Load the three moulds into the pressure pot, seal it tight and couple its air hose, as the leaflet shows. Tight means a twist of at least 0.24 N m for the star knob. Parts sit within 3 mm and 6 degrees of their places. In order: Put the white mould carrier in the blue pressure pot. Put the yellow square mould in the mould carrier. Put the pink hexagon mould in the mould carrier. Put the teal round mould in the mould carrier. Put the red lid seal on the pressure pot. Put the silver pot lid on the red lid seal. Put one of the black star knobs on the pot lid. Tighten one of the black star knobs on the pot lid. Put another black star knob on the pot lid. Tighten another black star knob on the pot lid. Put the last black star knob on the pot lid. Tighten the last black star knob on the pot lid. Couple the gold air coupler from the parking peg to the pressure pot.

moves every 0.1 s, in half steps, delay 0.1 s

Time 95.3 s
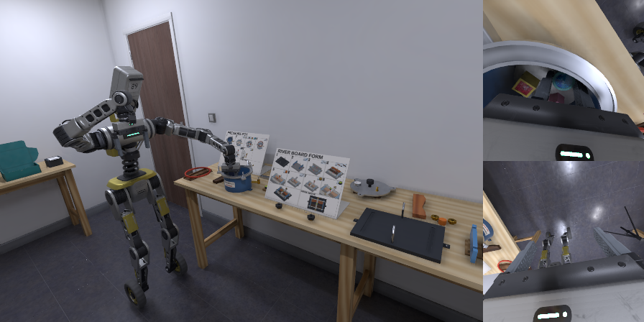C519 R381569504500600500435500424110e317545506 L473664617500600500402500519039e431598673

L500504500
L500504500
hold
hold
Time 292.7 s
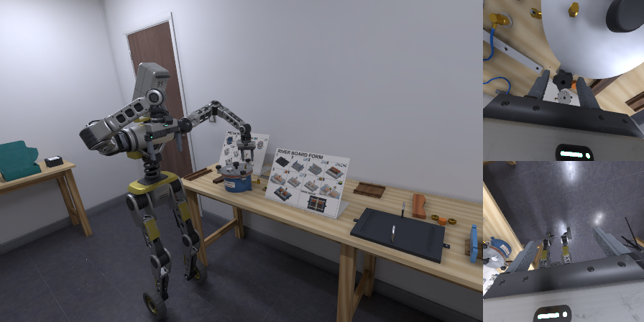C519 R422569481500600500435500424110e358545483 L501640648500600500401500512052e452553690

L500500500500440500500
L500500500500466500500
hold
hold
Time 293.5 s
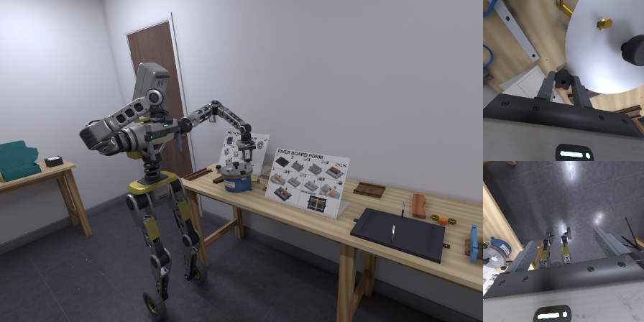C519 R422569481500600500435500424110e358545483 L501640648500600500401500484033e452552689

L500500500500500500490
L500500500500500500490
hold
hold
L500502500
L500504500
L500506500
L500508500
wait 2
L500508500500524500500
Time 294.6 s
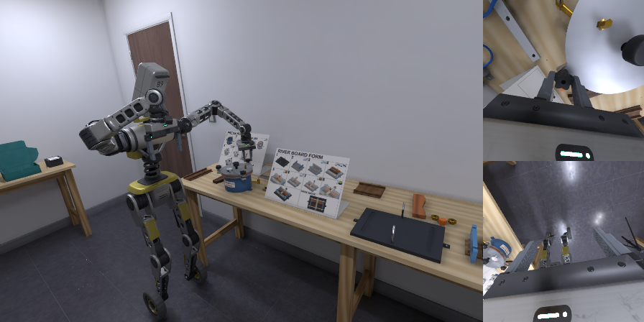C519 R422569481500600500435500424110e358545483 L501640648500600500401500484033e452553689

L500508500500550500500
L501508502500572500500
L501508502500588500500
L500508500500594500500
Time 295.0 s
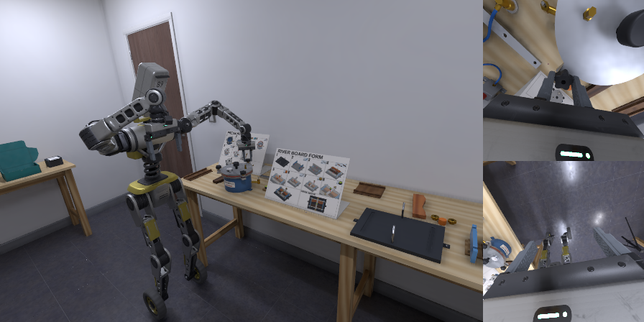C519 R422569481500600500435500424110e358545483 L501640648500600500403500525033e452553689

L500508500500596500500
L500508500500596500500
L501508502500596500500
L501508502500596500500
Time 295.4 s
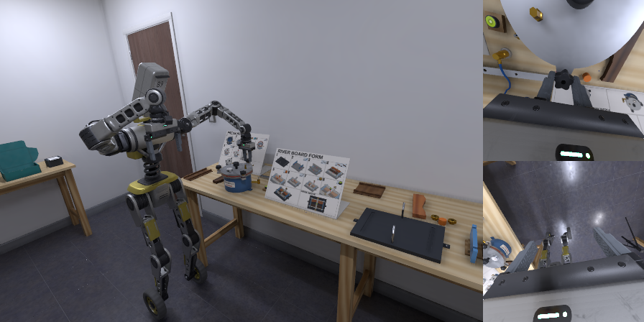C519 R422569481500600500435500424110e358545483 L501640648500600500436500577033e452553690

L502506499500596500500
L502506499500596500500
L502506499500596500500
L502506499500594500500
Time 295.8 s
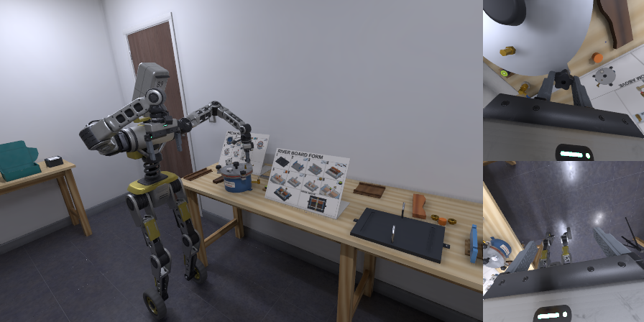C519 R422568481500600500435500424110e358545483 L501640648500600500510500599033e452554690

L502506499500594500500
L502506499500596500500
L502506499500596500500
L502506499500596500500
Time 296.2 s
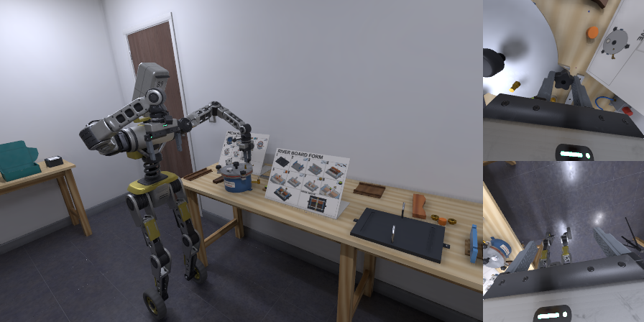C519 R422568481500600500435500424110e358545483 L501640648500600500566500575033e452554690

L502506499500596500500
L502506499500596500500
L501506497500596500500
L501506497500596500500e499512503
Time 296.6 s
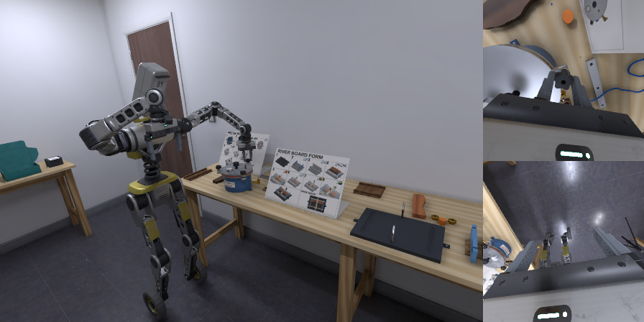C519 R422568481500600500435500424110e358545483 L501640648500600500600500505033e452555690

L499506498500596500500
L499506498500596500500
L499506498500596500500
L499506498500596500500
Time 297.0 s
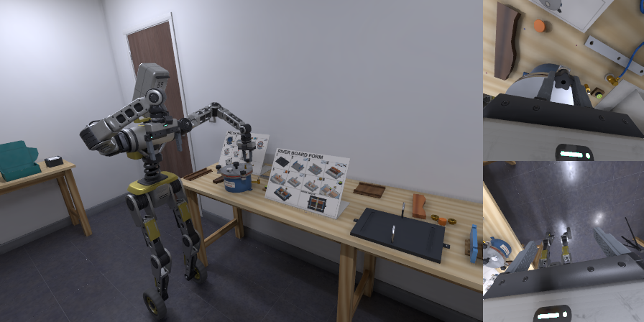C519 R422568481500600500435500424110e358545483 L501640648500600500579500438033e452556691

L499506498500596500500
L499506498500596500500
L499506498500596500500
L499506498500596500500
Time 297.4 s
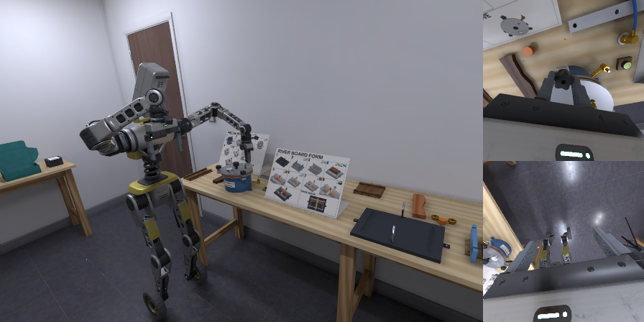C519 R422568481500600500435500424110e358545483 L501640648500600500519500402033e451556691

L499506498500592500500
L499506498500580500500
L498506501500562500500
L498506501500536500500
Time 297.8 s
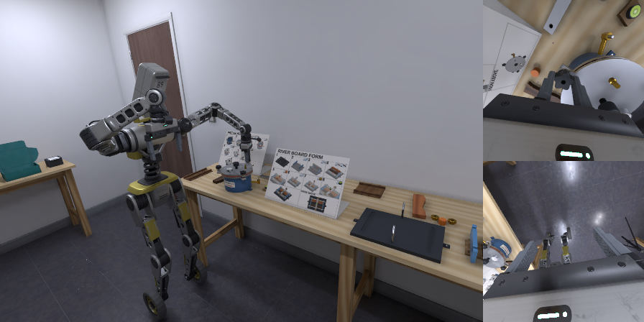C519 R422569481500600500435500424110e358546483 L501640648500600500458500409033e451556691

hold
hold
L500502500
L500498500
L500494500
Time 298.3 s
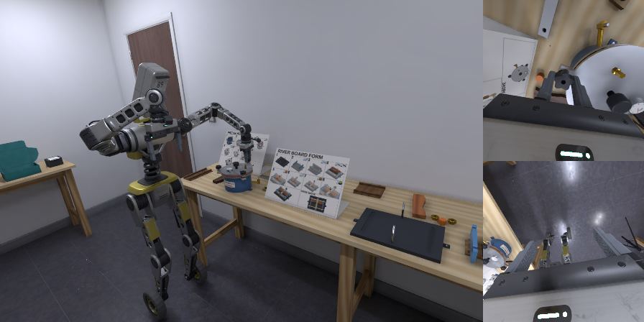C519 R422569481500600500435500424110e358546483 L501640648500600500449500414033e451556691

L500492500
hold
hold
L499496498500500500517
L499500498
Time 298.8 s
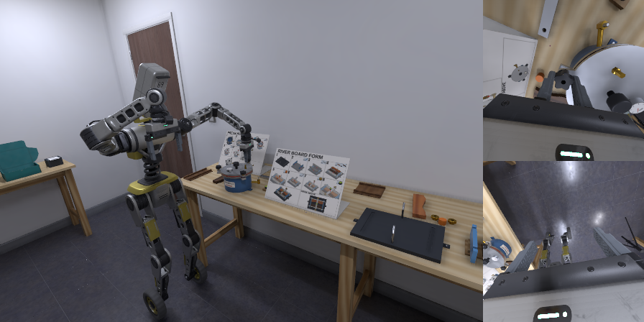C519 R422568481500600500435500424110e358546483 L501640648500600500449500414033e451556691

hold
L500504500500496500500
L501504502500470500500
L498502501498440501500
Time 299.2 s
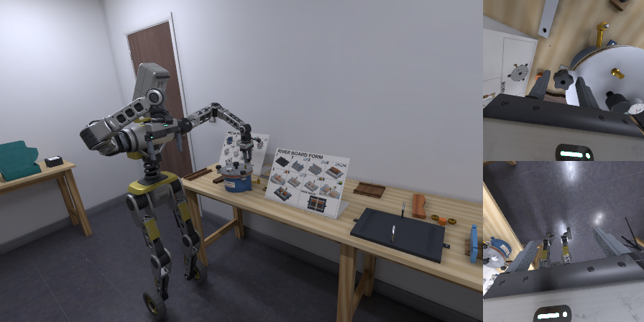C519 R422569481500600500435500424110e358545483 L501640647501600500452500412050e451556691

L498500501498416501500
L500500500500402500500
L500500500500398500500
L500500500500398500500
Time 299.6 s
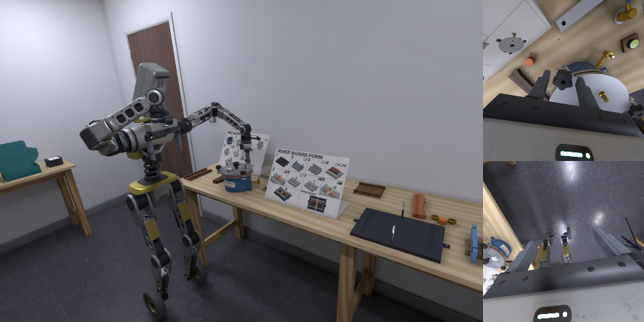C519 R422569481500600500435500424110e358546483 L501640647501600500525499403050e451555691

L500500500500396500500
L500502500500396500500e501506502
L500502500500396500500
L500500500500396500500
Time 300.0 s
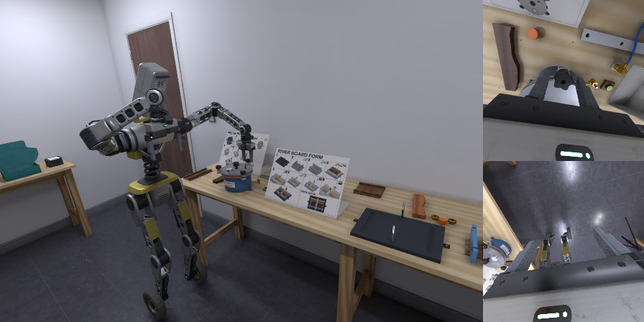C519 R422568481500600500435500424110e358545483 L501641647501600500581500441050e452555691

L500500500500396500500
L500500500500396500500
L498500501500396500500
L498500501500396500500
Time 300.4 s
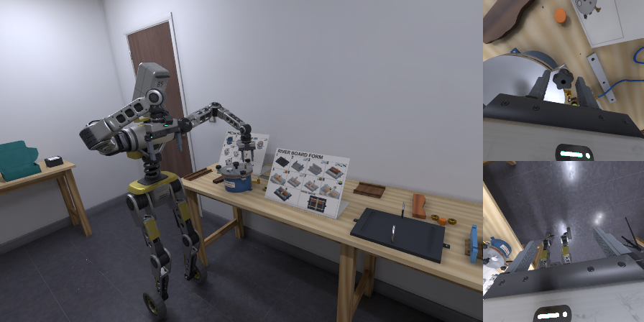C519 R422569481500600500435500424110e358545483 L501641648500600501597500525050e452555690

L500500500500396500500
L500498500500396500500
L500498500500396500500
L499500498500396500500
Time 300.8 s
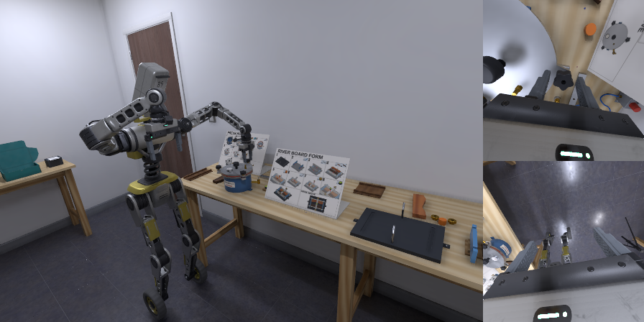C519 R422569481500600500435500424110e358545483 L501640648500600500551500586050e452554690

L502500499500396500500
L502500499500396500500
L500500500500396500500
L500500500500398500500
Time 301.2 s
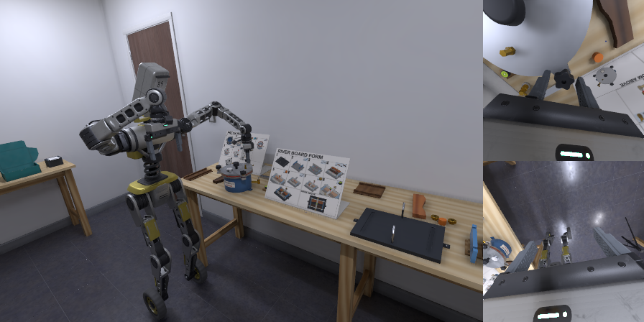C519 R422569481500600500435500424110e358545483 L501640648499600500475500597050e452554690

L499500498500398500500
L500502500500396500500
L498502501500396500500
L500500500500396500500
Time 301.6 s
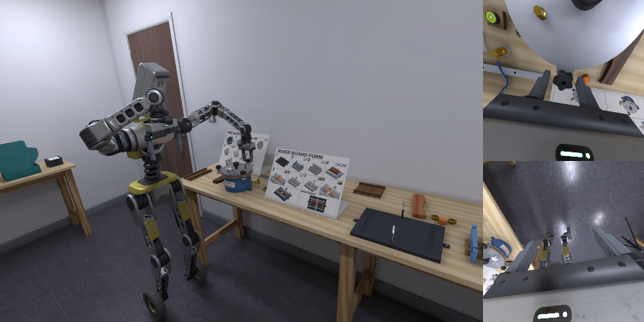C519 R422569481500600500435500424110e358545483 L501641648500600500414500551050e452553689

L500500500500396500500e500504500
L501500502500398500500
L500500500500410500500
L500500500501426502500
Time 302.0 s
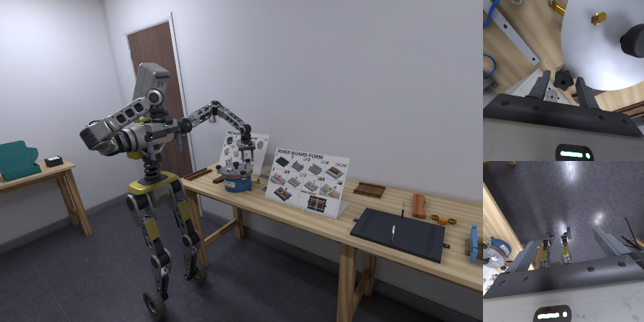C519 R422569481500600500435500424110e358545483 L501641648500600499402500479050e452552689

L500500500501456502500
hold
hold
hold
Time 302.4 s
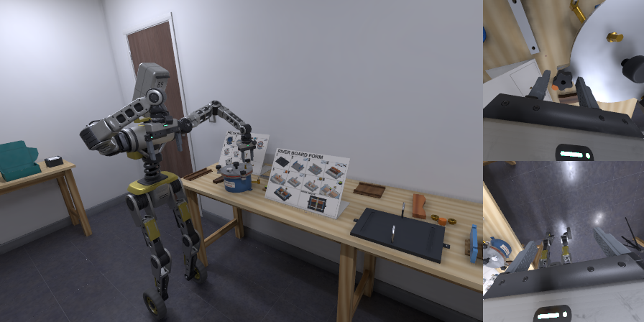C519 R422569481500600500435500424110e358545483 L501641648500600500408499461050e452553689

L500500500500500500460
L500500500500500500460
L500500500500500500461
hold
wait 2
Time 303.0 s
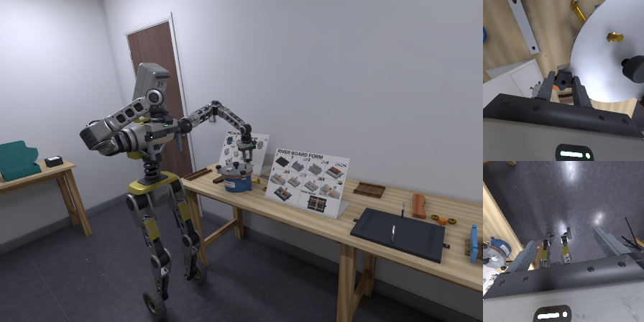C519 R422569481500600500435500424110e358545483 L501641648500600500408499461033e452553689

L500500500500512500500
L500500500500536500500
L498500501500560500500
L498500501500578500500
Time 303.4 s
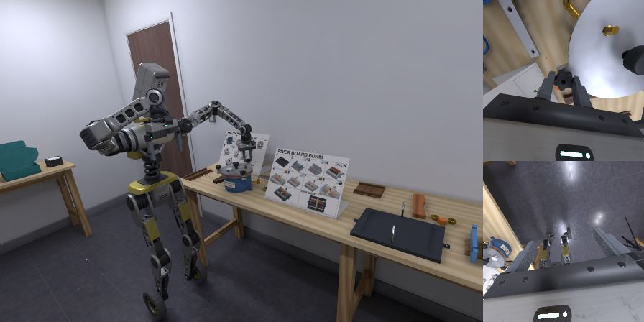C519 R422569481500600500435500424110e358545483 L501641648500600500401500485033e452553689

L498500501500588500500
L500500500500592500500
L500500500500592500500
L500500500500592500500
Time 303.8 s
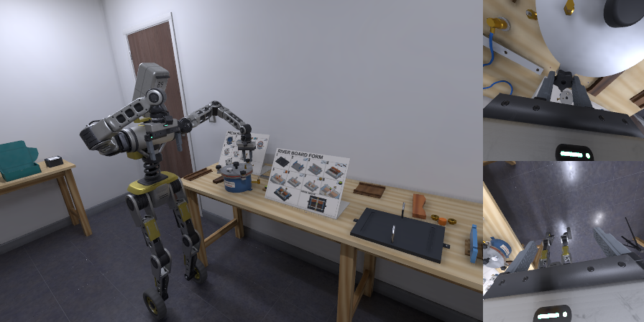C519 R422569481500600500435500424110e358545483 L501641648500600500414499550033e452553690

L500500500500592500500
L500500500500592500500
L500500500500592500500
L500500500500592500500
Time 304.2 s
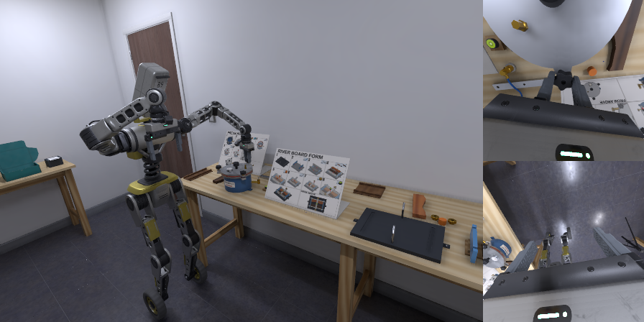C519 R422569481500600500435500424110e358545483 L501641648500600501466499594033e452554690

L500500500500592500500
L500500500498594501500
L500500500500594500500
L500500500500592500500
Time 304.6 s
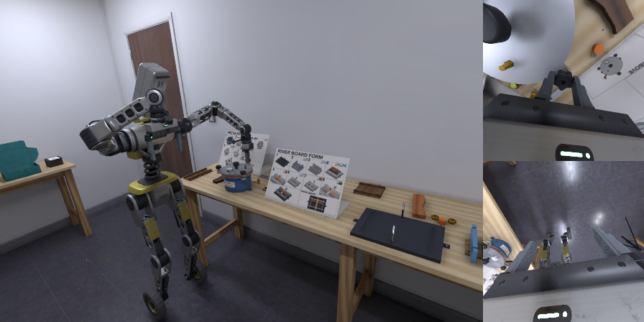C519 R422569481500600500435500424110e358545483 L501641648500600501535499594033e452554690

L500500500500592500500
L500500500500592500500
L500500500500592500500
L500500500500592500500
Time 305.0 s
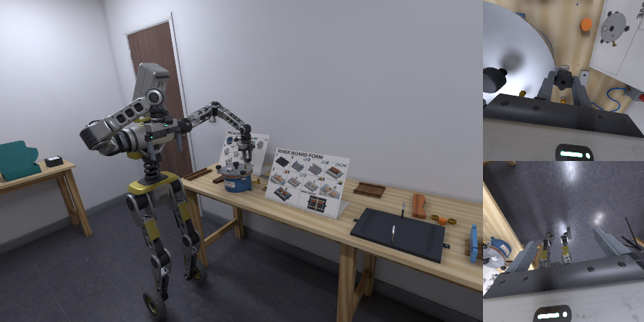C519 R422569481500600500435500424110e358545483 L501641648501600500587499550033e452554690

L500500500500592500500
L500500500500592500500
L500500500500594500500
L500500500500594500500
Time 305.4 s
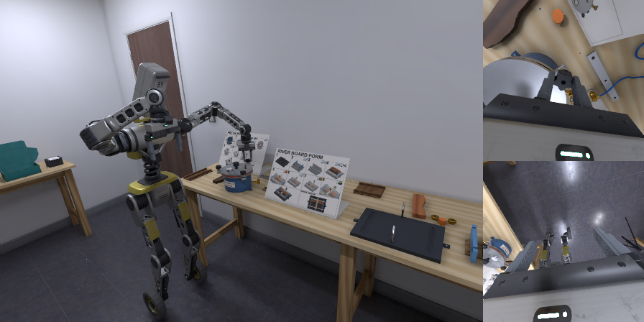C519 R422569481500600500435500424110e358545483 L501641648501600500598499482033e452555690

L500500500500592500500
L500500500500592500500
L500500500500592500500
L500500500500592500500
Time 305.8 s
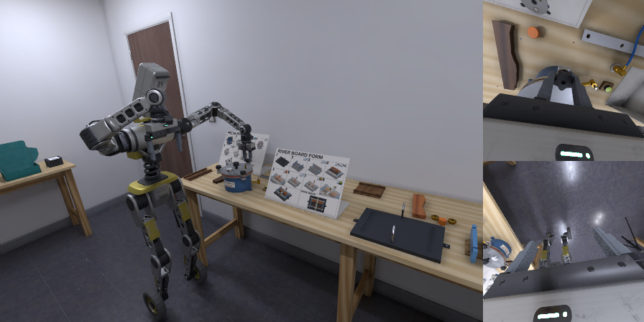C519 R422569481500600500435500424110e358545483 L501641648500600500570499429033e452555691

L500500500500592500500
L498500501500592500500
L498500501500592500500
L497500499500592500500
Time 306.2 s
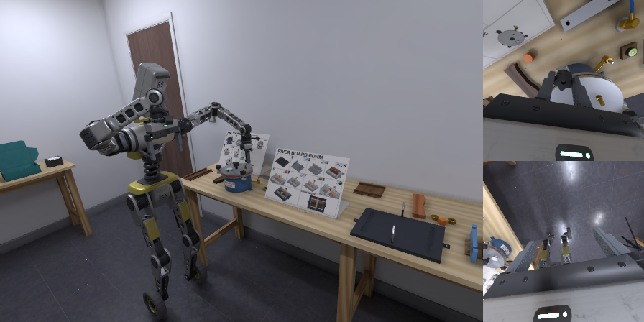C519 R422569481500600500435500424110e358545483 L501641648500600499500499400033e451555691

L497500499500584500500
L497500499500570500500
L498500501500548500500
hold
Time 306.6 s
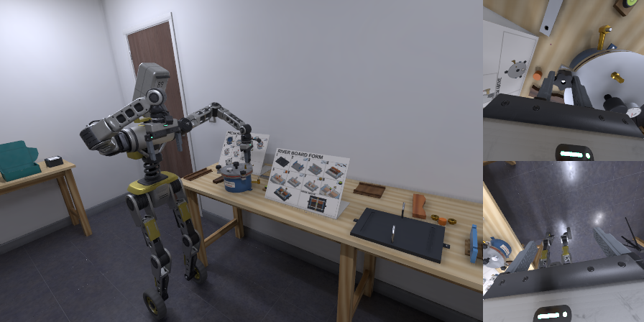C519 R422569481500600500435500424110e358545483 L501641648500600499453499412033e452556691

L498500501500504500500
hold
hold
L498500501500500500517
hold
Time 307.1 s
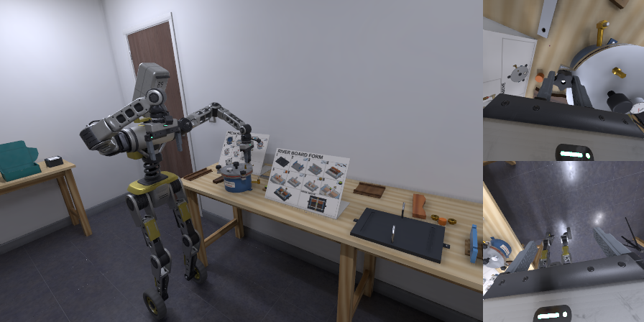C519 R422569481500600500435500424110e358545483 L501641648500600499448499414033e452556691

hold
hold
hold
hold
L500500500500482500500
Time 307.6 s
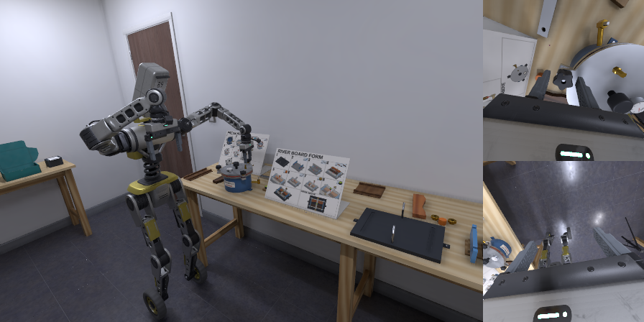C519 R422569481500600500435500424110e358545483 L501641648500600499448499414050e451556691

L502500499500454500500
L502500499500428500500e499506503
L500500500500408500500
L500500500500398500500
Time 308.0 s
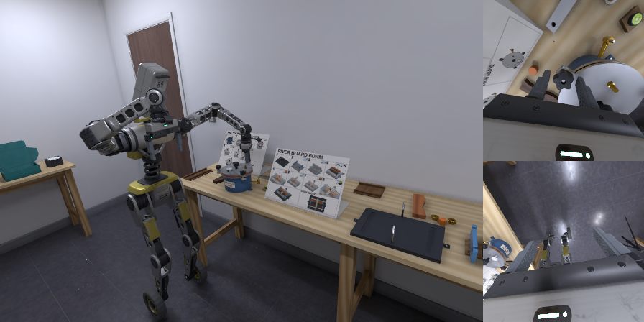C519 R422568481500600500435500424110e358545483 L501641648500600499496499400050e451556691

L500500500500396500500
L500500500500396500500
L500500500500396500500
L500500500500396500500
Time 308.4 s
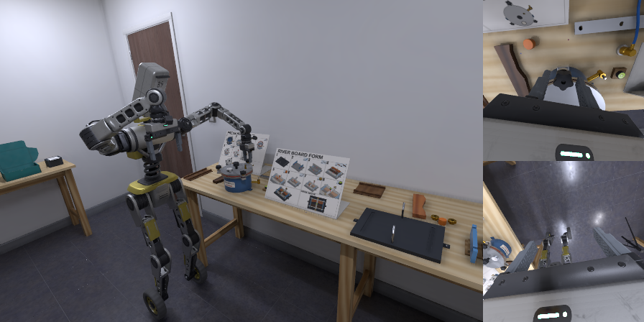C519 R422569481500600500435500424110e358545483 L501641648500600500568500427050e452556691

L500500500500396500500
L499500498500396500500
L500500500500396500500
L500500500500398500500
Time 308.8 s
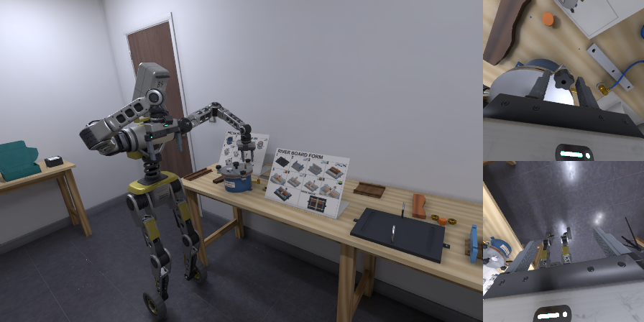C519 R422569481500600500435500424110e358545483 L501641647500600500600500496050e452555690

L500500500500398500500
L500500500500396500500
L500500500500396500500
L502500499500396500500
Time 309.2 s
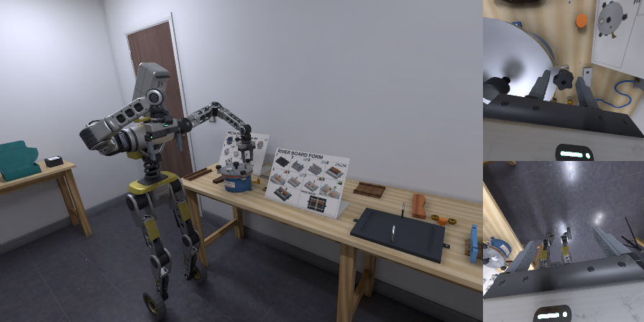C519 R422569481500600500435500424110e358545483 L501641648500600500574500567050e452555690

L502500499500396500500
L500500500500396500500
L500500500500396500500e498502501
L500500500500396500500
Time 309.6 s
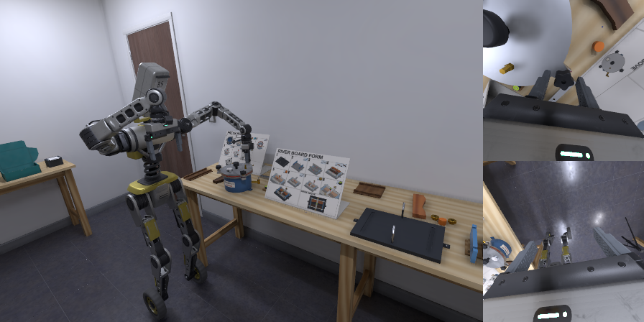C519 R422569481500600500435500424110e358545483 L501641648500600500504500600050e452554690

L500500500500396500500
L498500501500396500500
L498500501500396500500
L500500500500396500500
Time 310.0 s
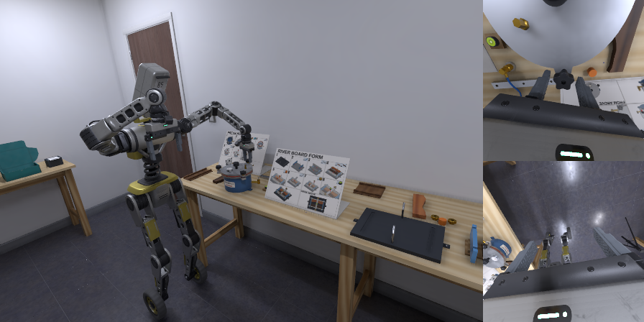C519 R422568481500600500435500424110e358546483 L501641648500600500432500574050e452553690

L500500500500396500500
L500500500500396500500
L500500500500396500500
L500500500501404502500
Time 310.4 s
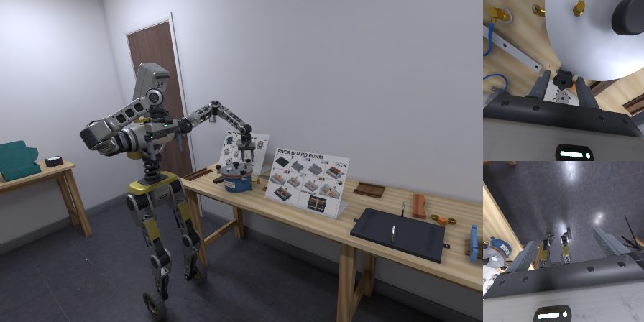C519 R422569481500600500435500424110e358546483 L501641648500600500400500504050e452552689

L500500500500416500500
L500500500500442500500e499504503
L500500500500474500500
hold
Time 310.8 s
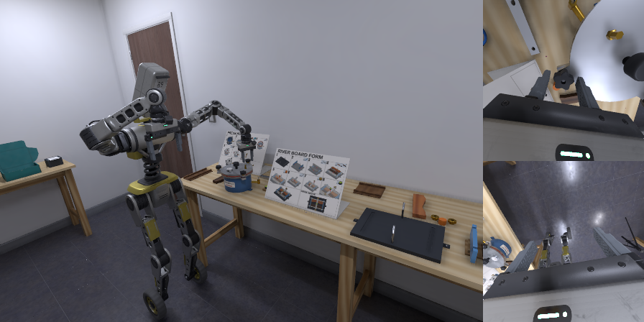C519 R422568481500600500435500424110e358545483 L501641648500600500408500461050e452553689

hold
L500500500500500500460
L500500500500500500460
L500500500500500500460
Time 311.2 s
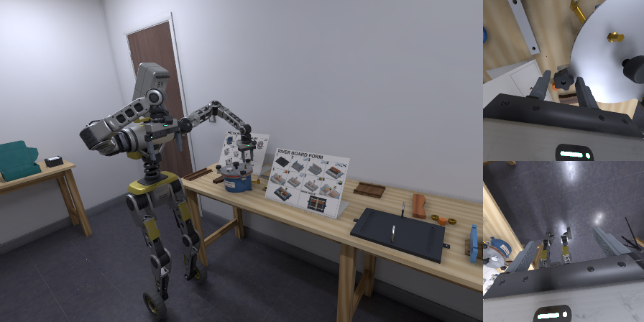C519 R422569481500600500435500424110e358545483 L501641648500600500408500461033e452553689

L500500500500500500490
L500500500500500500490
L500500500500500500490
L500500500500504500500
L498500501500524500500
L498500501500546500500
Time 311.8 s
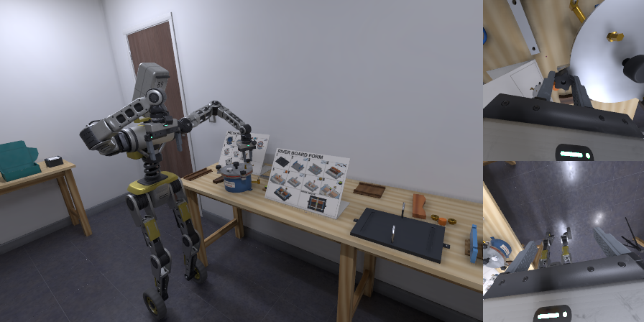C519 R422569481500600500435500424110e358545483 L501641648500600500405500468033e452553689

L498500501500568500500
L500500500500584500500
L500500500500592500500
L500502500500592500500
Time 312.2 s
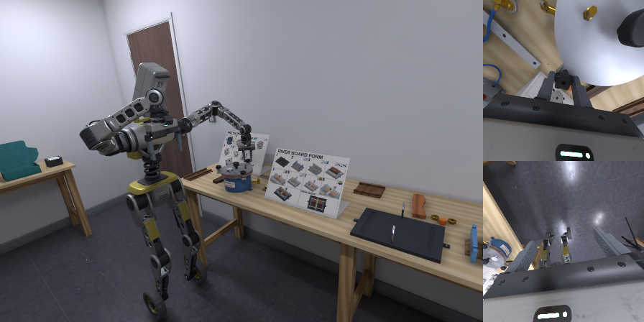C519 R422569481500600500435500424110e358545483 L501641648500600500403500526033e452553690

L500502500500592500500
L501502502500592500500
L501502502500592500500
L500502500500592500500
